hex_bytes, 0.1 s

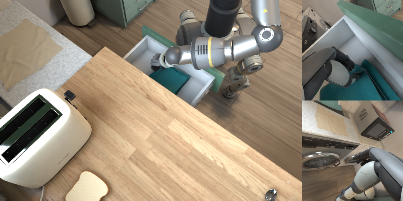R -158 581 932, -1 100 0, -100 -1 -9, 81, tips 13 -10 103, 18 89 104, 3 89 105, -11 90 102, -24 88 86. L 18 910 606, 12 99 1, 76 -9 -64, 4, tips 13 -34 103, 17 -50 105, 3 -51 105, -10 -47 103, -23 -49 92. Camera 1696, -3 90 43, 100 4 0

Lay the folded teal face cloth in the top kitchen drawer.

80080080080080080000080080080080080080080080080080080080080080080080E8037F1800800800FFF800800800800800800800800800800800800802816800
